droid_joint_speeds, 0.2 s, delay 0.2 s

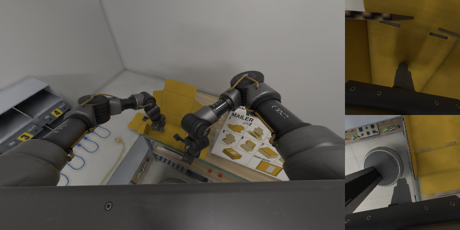R joints 79 7 -116 128 -71 -30 143, 301 -80 120, 4 9 -100, 91 -41 0, 0. L joints 66 11 -99 66 -61 -4 28, 509 60 26, -10 -23 -97, 91 -41 0, 0. Torso joints 867. Base. Head -1 54. Camera 121 -1 753, 58 -1 -81, -2 -100 0

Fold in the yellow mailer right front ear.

[-0.18, 0.09, -0.06, -0.17, 0.09, -0.14, -0.27, 1.00, 0.00, -0.01, 0.00, 0.00, 0.00, 0.00, 0.00, 1.00, 0.000, 0.000, 0.000, 0.00, 0.00, 0.00]
